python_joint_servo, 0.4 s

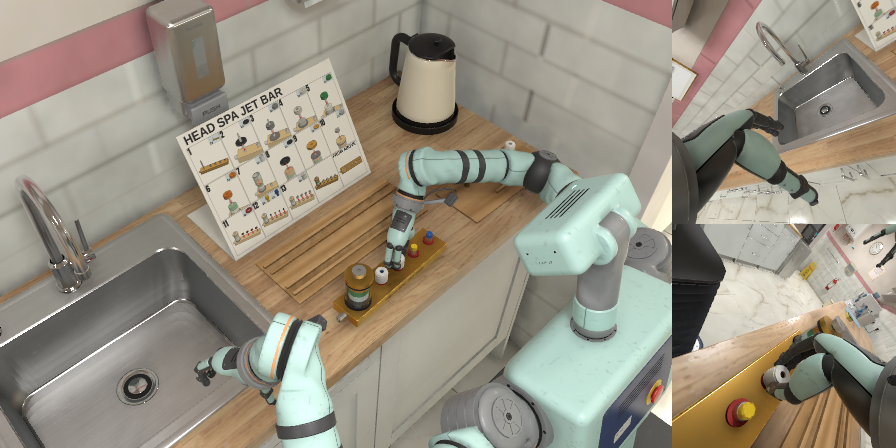R joints 86 42 -53 93 134 -92 -12, 481 -6 53, 0 -1 -100, -28 96 -1, 20, tips 13 24 104, 20 56 105, 6 57 105. L joints 133 125 -76 114 137 -125 84, 356 478 272, 0 1 -100, -91 -42 -1, 81, tips 13 10 103, 18 -89 104, 3 -90 105. Torso joints 178. Base. Camera -88 690 1118, 50 -46 -73, -68 -73 -1
right.servo_j([1.507, 0.731, -0.918, 1.619, 2.339, -1.611, -0.204])
right.gripper.move(0.020)
right.move_thumb(0.013, 0.024, 0.104)
right.move_index(0.020, 0.056, 0.105)
right.move_middle(0.006, 0.057, 0.105)
left.servo_j([2.315, 2.177, -1.330, 1.998, 2.385, -2.189, 1.458])
left.gripper.move(0.081)
left.move_thumb(0.013, 0.010, 0.103)
left.move_index(0.018, -0.089, 0.104)
left.move_middle(0.003, -0.090, 0.105)
torso.move(0.178)
base.move(0.000, 0.000, 0.000)

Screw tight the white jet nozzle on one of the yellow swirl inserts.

right.servo_j([1.567, 0.880, -1.062, 1.978, 1.691, -1.338, 0.888])
right.gripper.move(0.004)
right.move_thumb(0.014, 0.037, 0.100)
right.move_index(0.019, 0.048, 0.103)
right.move_middle(0.005, 0.049, 0.102)
left.servo_j([2.315, 2.177, -1.338, 1.998, 2.376, -2.180, 1.451])
torso.move(0.179)
